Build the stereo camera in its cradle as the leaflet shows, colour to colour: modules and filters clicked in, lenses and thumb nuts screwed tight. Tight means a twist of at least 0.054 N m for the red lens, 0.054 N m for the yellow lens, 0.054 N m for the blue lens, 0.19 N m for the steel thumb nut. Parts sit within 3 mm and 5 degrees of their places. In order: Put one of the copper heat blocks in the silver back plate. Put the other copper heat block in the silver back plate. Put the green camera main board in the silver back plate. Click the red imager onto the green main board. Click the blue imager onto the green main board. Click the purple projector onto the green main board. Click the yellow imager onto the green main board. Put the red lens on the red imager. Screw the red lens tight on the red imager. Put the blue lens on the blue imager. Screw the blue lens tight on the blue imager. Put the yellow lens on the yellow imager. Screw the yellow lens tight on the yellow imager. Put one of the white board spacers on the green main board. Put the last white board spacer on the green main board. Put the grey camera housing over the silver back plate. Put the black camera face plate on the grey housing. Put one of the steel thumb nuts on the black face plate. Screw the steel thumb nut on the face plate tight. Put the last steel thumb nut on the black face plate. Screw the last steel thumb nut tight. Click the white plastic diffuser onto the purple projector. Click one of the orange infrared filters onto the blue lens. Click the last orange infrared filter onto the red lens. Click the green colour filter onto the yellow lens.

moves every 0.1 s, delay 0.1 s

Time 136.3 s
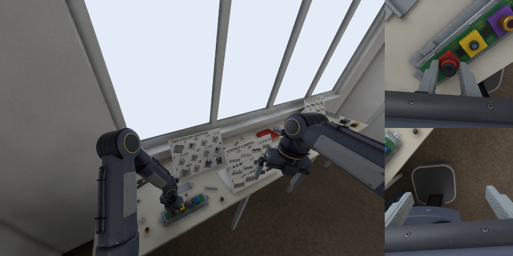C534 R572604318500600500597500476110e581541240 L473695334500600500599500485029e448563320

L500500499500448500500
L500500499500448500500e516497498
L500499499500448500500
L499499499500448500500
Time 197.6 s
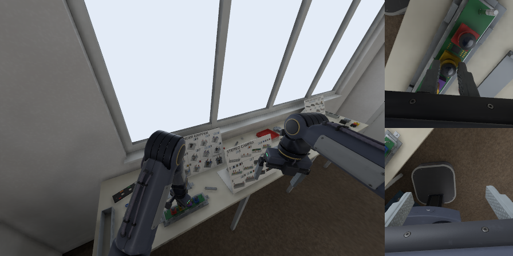C534 R572604318500600500597500476110e581541240 L484694339499600500423499564022e481562314

L500500499500500500496
hold
hold
L500500499500503500500
L500500499500521500500
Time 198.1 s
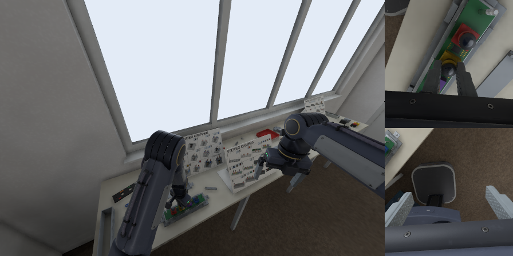C534 R572604318500600500597500476110e581541240 L484694339499600500423499564021e481562314

L499500499500541500500
L499501500500551500500
L499501500499552500500
L499501500500551500500
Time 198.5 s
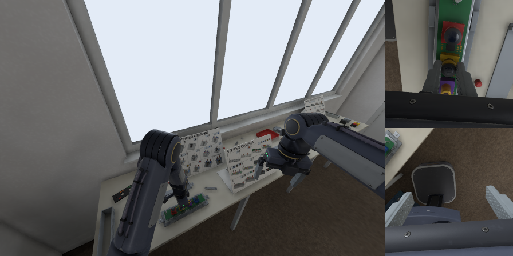C534 R572604318500600500597500476110e581541240 L484694340499600500475500597021e475561316

L499501500500551499500e480502508
L499501499500551500500
L499501499500551500500
L499501499500551500500e479504508
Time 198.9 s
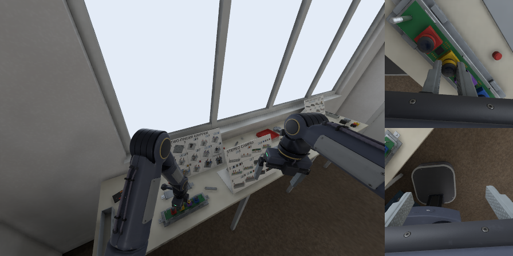C534 R572604318500600500597500476110e581541240 L484694340500600501551500586021e468562319

L499501499500551500500
L499501499500551500500
L499501499499551500500
L499501499499551500500
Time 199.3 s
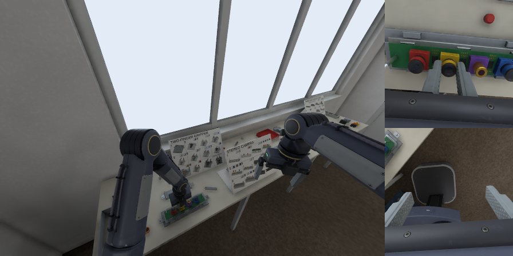C534 R572604318500600500597500476110e581541240 L484694340500600501597500526021e458564322

L499501499500552500500
L499501499500552500500
L499501499500551500500
L499501499500552500500
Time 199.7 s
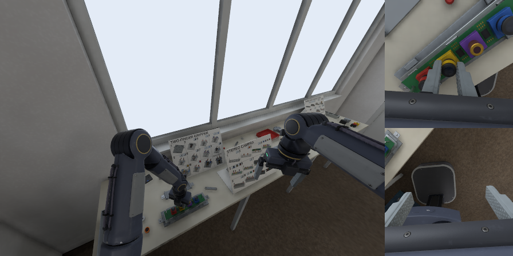C534 R572604318500600500597500476110e581541240 L484694340501600500586499450021e450566324

L499501499500552500500
L499501499500551500500
L499501499500552500500e483511506
L499501499500551500500
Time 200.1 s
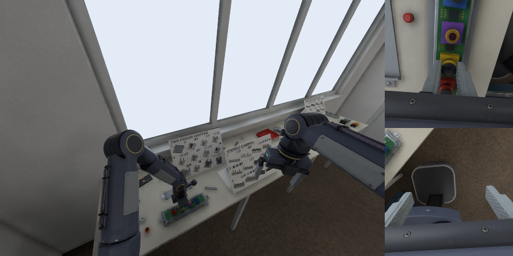C534 R572604318500600500597500476110e581541240 L484694340500600499525499403021e443570326

L499501499500552500500
L499501499501551500500
L499501499501551500500
L499501499500551500500
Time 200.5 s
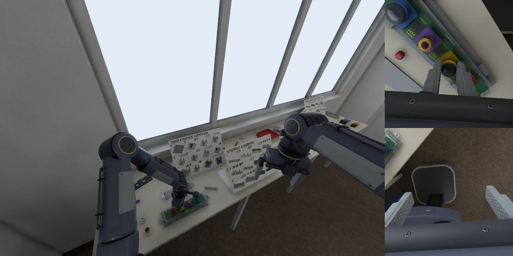C534 R572604318500600500597500476110e581541240 L484695340500600500449500414021e437574327

L499501499500551500500e487512504
L499501499500550500500
L499501499500551500500
L499501499500552500500
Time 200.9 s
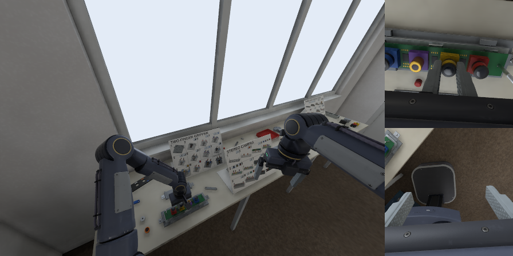C534 R572604318500600500597500476110e581541240 L484695340500600500403500475021e432578329

L499501499500552500500
L499501499500552500500
L500501499500551500500e491512503
L500501499500552500500
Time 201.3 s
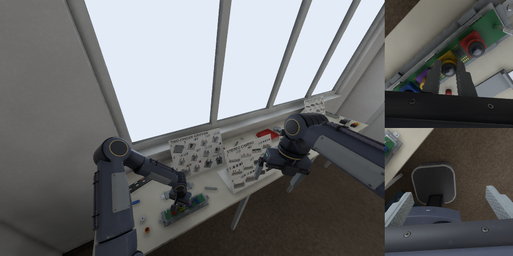C534 R572604318500600500597500476110e581541240 L484695340500600500414500552021e429581329

L499501499500548500500
L499501499500530500500
L499501499500510500500
hold
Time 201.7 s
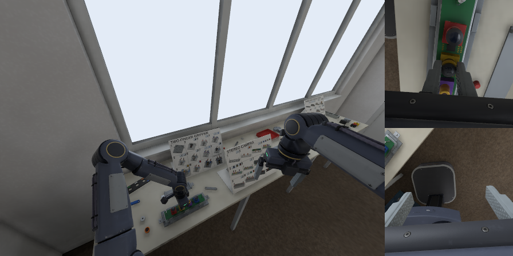C534 R572604318500600500597500476110e581541240 L484695340500600500455500589021e427583330

hold
L500501499500499500514
L500501499500499500509
hold
hold
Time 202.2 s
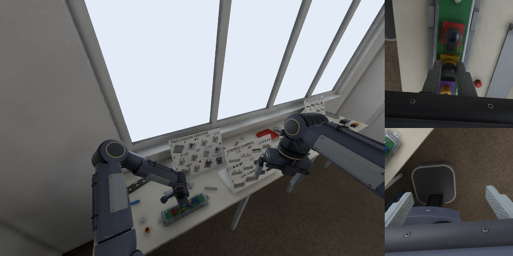C534 R572604318500600500597500476110e581541240 L484695340500600500456500590031e427583330

hold
hold
L499499498500496500500
L499499498500478500500
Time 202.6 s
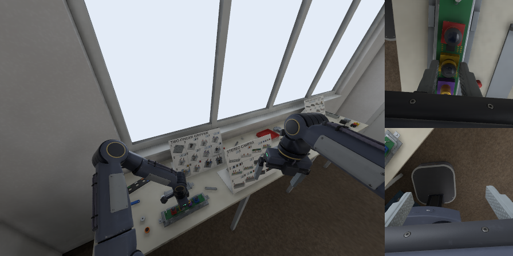C534 R572604318500600500597500476110e581541240 L484695340500600500453500588030e427583330

L500500499500459500500
L500500499500450500500e506495500
L500499500500449500500
L499499499500448500500
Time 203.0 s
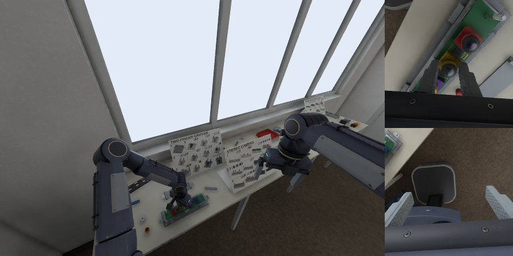C534 R572604318500600500597500476110e581541240 L484695340500600500408500538030e430581329

L500499499500449500500
L500499499500449500500
L500499499500448500500e508494499
L500499499500448500500
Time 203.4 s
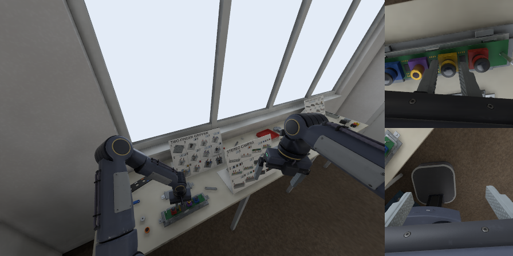C534 R572604318500600500597500476110e581541240 L483695340500600500407500462030e433577328

L500499499500448500500
L500500499500449501500
L500500499500449500500
L500499499500449500500
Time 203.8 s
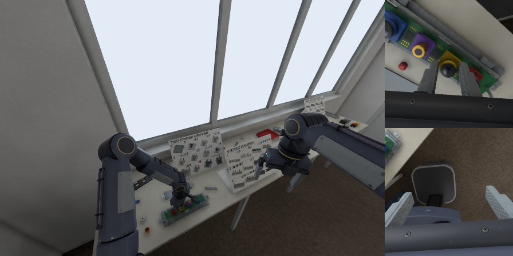C534 R572604318500600500597500476110e581541240 L484695340500600500461500408030e439573327

L499499499500449500500e510494497
L500499500500449500500
L500499499500449500500
L500499499500450500500
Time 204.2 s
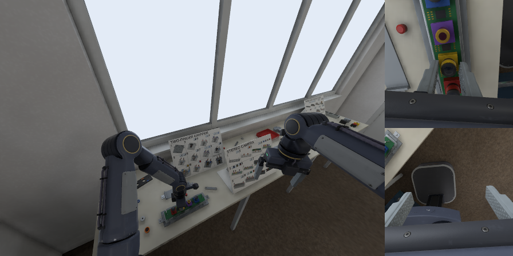C534 R572603318500600500597500476110e581541240 L484695340500600500537500407030e445569325

L500500499500449500500
L500499500500448500500
L500499499500449500500
L499499499500450500500
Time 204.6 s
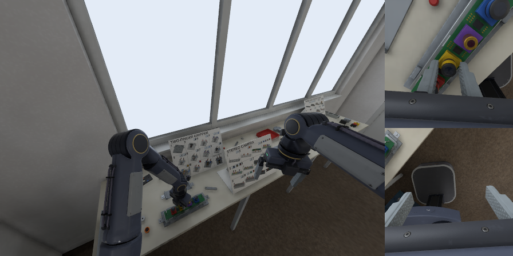C534 R572604318500600500597500476110e581541240 L484695340500600500592500461030e453566323

L499499499500449500500
L500499499500449500500e515496497
L500500499500450500500
L499500500500449500500
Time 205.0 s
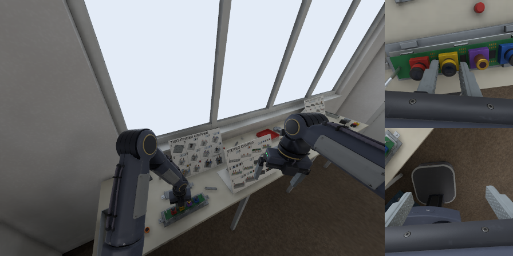C534 R572604318500600500597500476110e581541240 L484695340500600500593500537030e460564321

L500499499500449500500
L500499499500450500500
L500500499500450500500
L500500499501449500500
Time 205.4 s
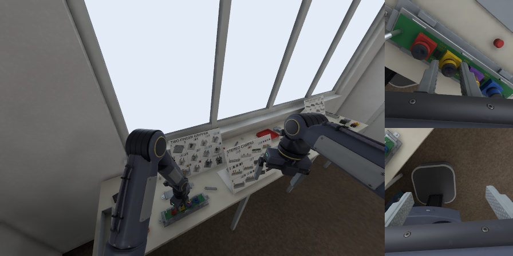C534 R572604318500600500597500476110e581541240 L484695340500600500540500592030e468562319

L499499499501449500500
L499499499500449500500
L500499499500450500500e512500496
L500499499500449500500
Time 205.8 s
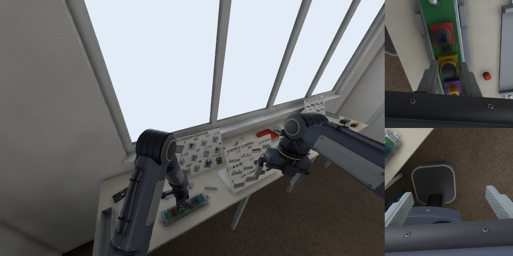C534 R572604318500600500597500476110e581541240 L484695340500600500464500593030e475562316

L499499499500452500500
L499500500500471500500
hold
L500500499501499500500
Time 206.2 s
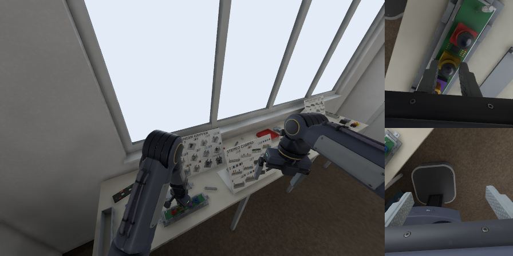C534 R572604318500600500597500476110e581541240 L483695340500600499426500567030e479562315

L500499499
hold
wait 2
L499499499500500500496
hold
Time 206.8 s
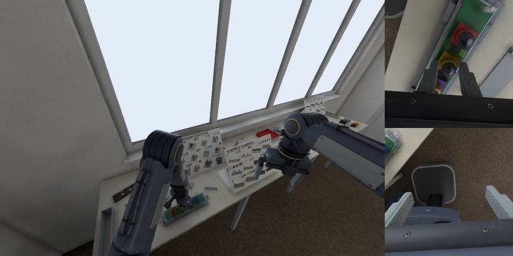C534 R572604318500600500597500476110e581541240 L483695340499600500426499567030e479562315

hold
hold
hold
L500500499500500500496
hold
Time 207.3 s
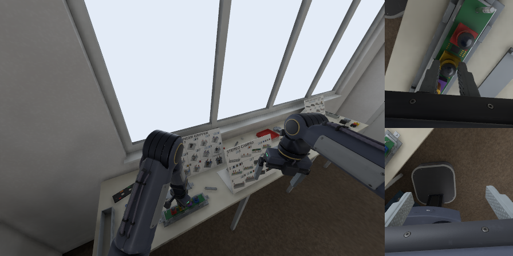C534 R572604318500600500597500476110e581541240 L484695340499600500426500567023e479562315

L500500500500500500496
hold
hold
L499500500500512500500
L499500499500532500500
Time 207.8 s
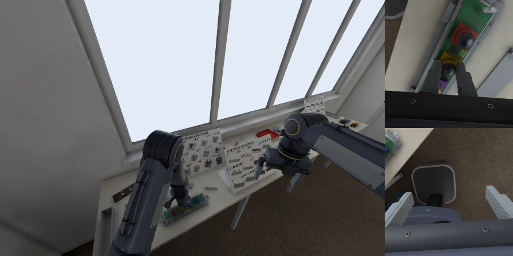C534 R572604318500600500597500476110e581541240 L484695340499600500428500569022e479562315

L499501499500546500500
L500501499500551500500
L500501499500552500500
L500501499500551499500
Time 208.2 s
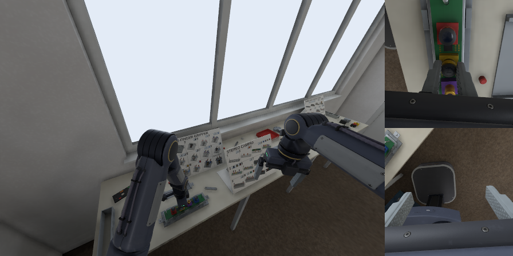C534 R572604318500600500597500476110e581541240 L484695340499600500488499599022e473562317

L500501499499552500500e478503508
L500501499499551500500
L500501499500551500500
L500501499500552500500
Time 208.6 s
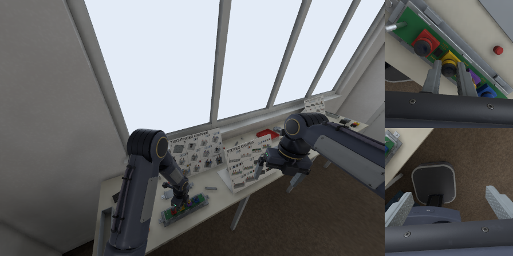C534 R572604318500600500597500476110e581541240 L484694340500600500561500579022e465562320

L500501499500551500500
L500501499499551499500
L499501498499552500500
L499501498500551500500
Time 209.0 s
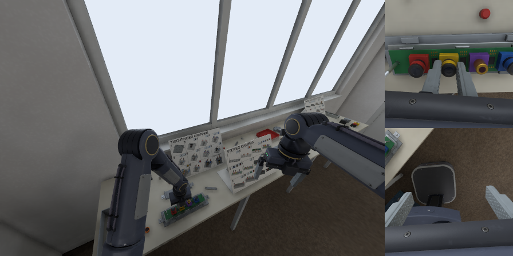C534 R572604318500600500597500476110e581541240 L484695340500600500599500512022e456564322

L499501498500551500500
L499501498500551500500
L499501498500551500500e479510507
L499501498500552500500
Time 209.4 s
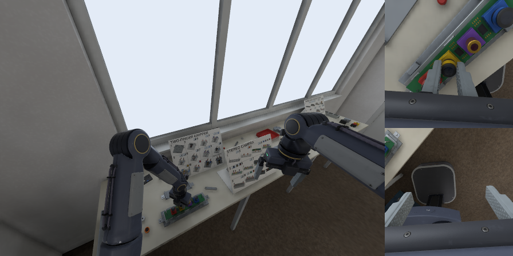C534 R572604318500600500597500476110e581541240 L484695340500600500579500439022e448567325

L499501499499552500500
L499501499500550500500
L499501499500551500500
L499501498500552501500
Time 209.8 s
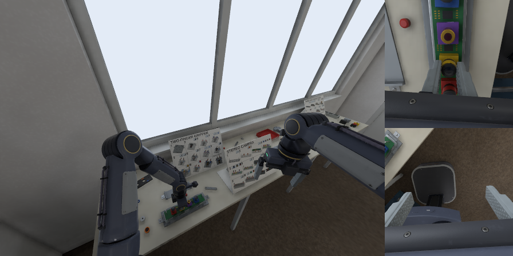C534 R572604318500600500597500476110e581541240 L484695340501600500514500401022e441571327

L499501499500552500500
L499501499500552500500
L499501499500550500500
L499501499500552500500e487511504
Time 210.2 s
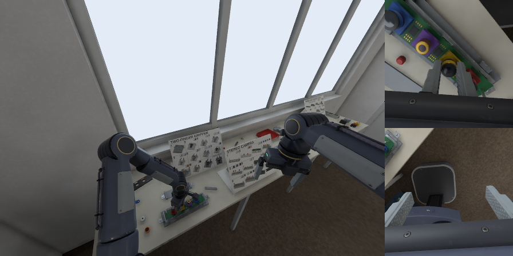C534 R572604318500600500597500476110e581541240 L484695340500600500440500420022e436575328

L499501499500552500500
L499501499500551500500
L500501499500551500500
L500501499500551500500
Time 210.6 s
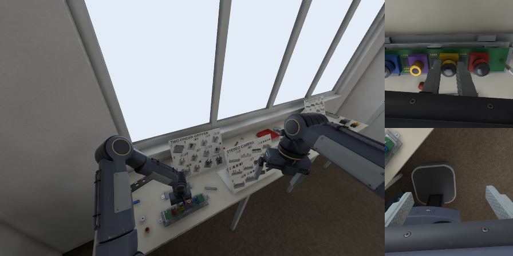C534 R572604318500600500597500476110e581541240 L484695340500600499401500487022e432579329

L500501499500551500500
L499501498500552500500e490510502
L499501498500551500500
L499500498500552500500
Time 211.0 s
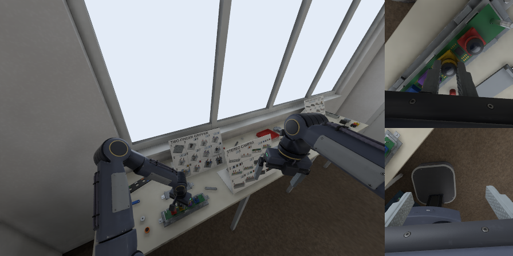C534 R572604318500600500597500476110e581541240 L484695340500600500420500559022e428582329

L499501499500541500500
L499503499500520500500
L500504499
hold
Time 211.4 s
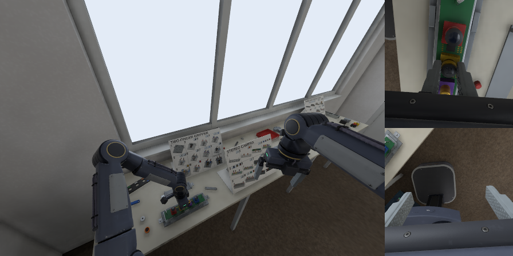C534 R572604318500600500597500476110e581541240 L484695340500600500455499589022e427583330

hold
hold
L499503499500499500515
L499503499500499500508
hold
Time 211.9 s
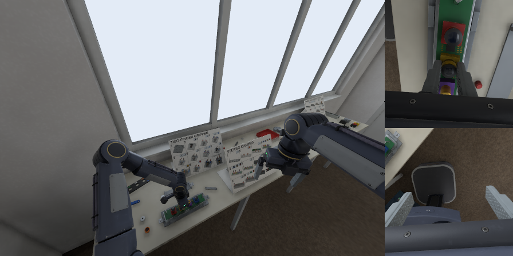C534 R572604318500600500597500476110e581541240 L484695340500600500455499590023e427584330

L500501499
L500493499
L500483498500500500500
L500478500500498500500
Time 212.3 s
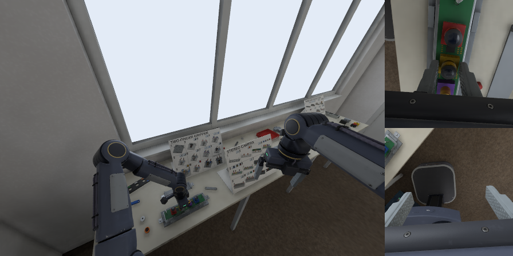C534 R572604318500600500597500476110e581541240 L484694340499600500455499589030e427582329

L500480502500495500500
L499486507500488500500e495495495
L498491514500478500500
L495493520500470500500
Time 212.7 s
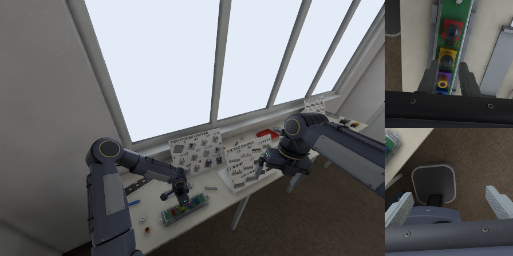C534 R572604318500600500597500476110e581541240 L483687342500600500443500582030e425578326

L493494524500467500500
L489495528500465500500
L484496532500465500500
L475495535500468500500
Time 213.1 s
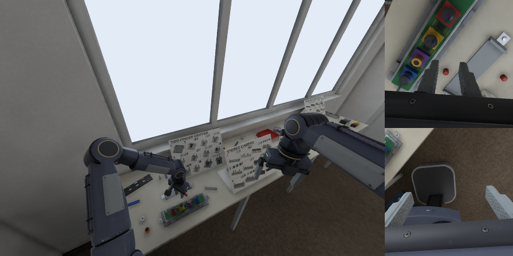C534 R572604318500600500597500476110e581541240 L480685354500600499410500544030e425578325

L466494540501470500500
L459495542501473500500
L456496540500477500500
L455497539500479500500
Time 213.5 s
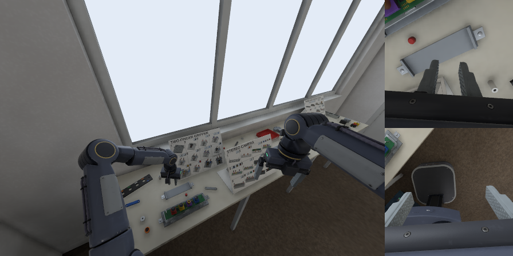C534 R572604318500600500597500476110e581541240 L464683372500600499400500501030e420580324

L455499538501479501500e489517504
L460503533501479501500e493519507
L466505529500479500500
L477507521500483500500
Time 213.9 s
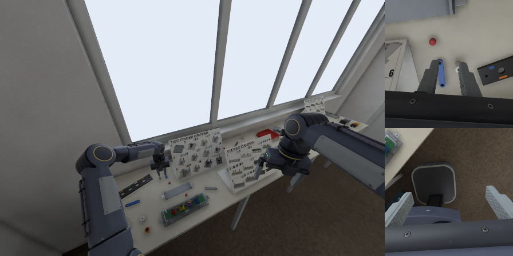C534 R572604317500600500597500476110e581541239 L446683388500600499405500469030e417587326

L487508513501489501500
L494506506501494501500
L498502502
hold
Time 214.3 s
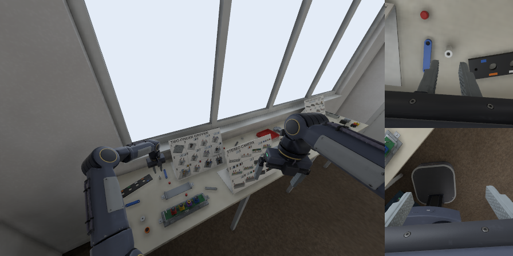C534 R572604317500600500597500476110e581541239 L441687393500600499411499455030e417591328

hold
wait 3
L501498499
hold
hold
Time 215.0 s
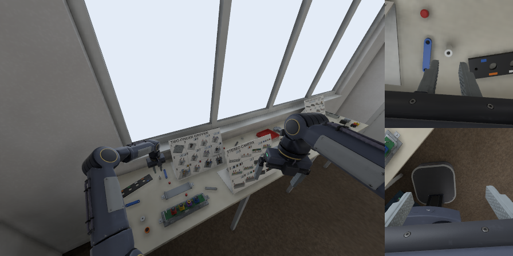C534 R572604317500600500597500476110e581541239 L441686393500600500410499455030e417590328

hold
L501510498
L501522497
L501530497
L501532498
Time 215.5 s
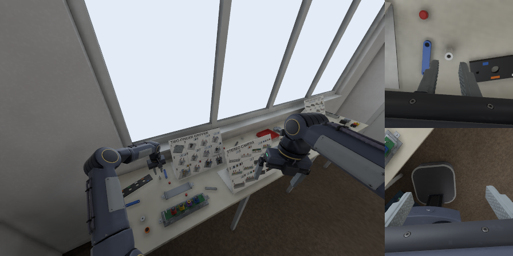C534 R572604317500600500597500476110e581541239 L441693393500600499410499455030e417595330

L501527498
L500518499
L500508499
L500501499
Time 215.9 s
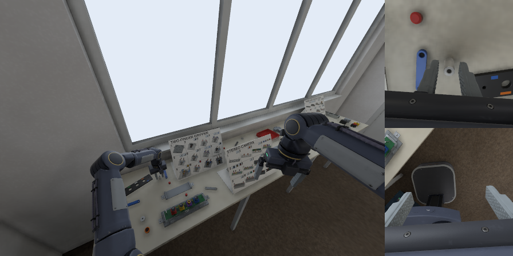C534 R572604317500600500597500476110e581541239 L441704392500600499410499455030e418600332

hold
hold
L500499499500500500470
hold
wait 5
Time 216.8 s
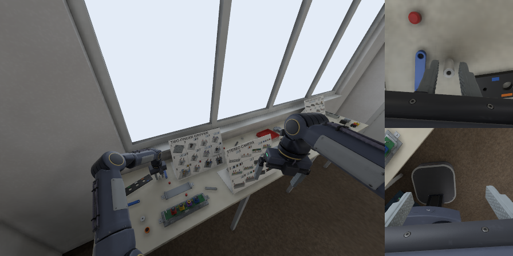C534 R572604317500600500597500476110e581541239 L441704393500600499410499455027e418600332

hold
hold
hold
L501494499
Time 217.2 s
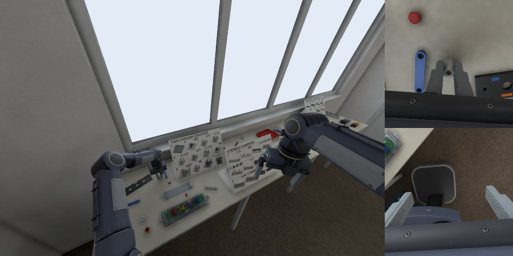C534 R572604317500600500597500476110e581541239 L441704393500600499410499455014e418600332

L501484499
L500473499
L500466499
L501466499
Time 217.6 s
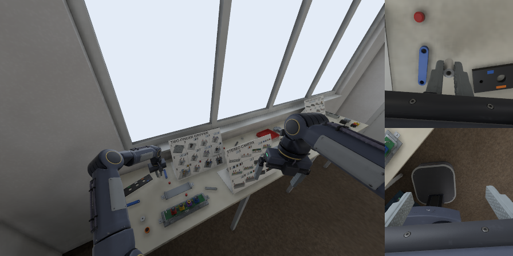C534 R572604317500600500597500476110e581541239 L441693393500600500411499455014e418594330

L501475499
L500485499
L500493499
L500498499
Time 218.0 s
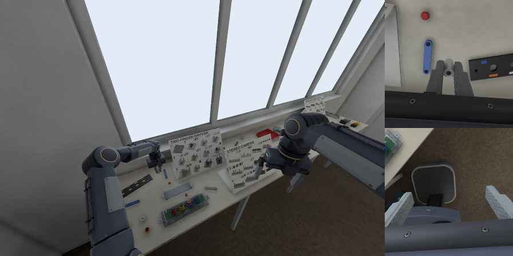C534 R572604317500600500597500476110e581541239 L441686393500600499410499455014e418590328

hold
hold
hold
L504495489500498500500
L508490477500496500500
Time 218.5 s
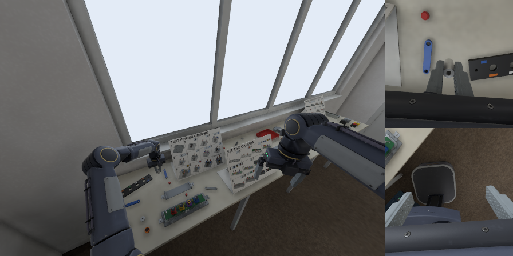C534 R572604317500600500597500476110e581541239 L442686391500600499411499454014e417588327

L512484463500494500500e493473481
L516482454500491500500
L519482450500486500500
L521483450500481499500
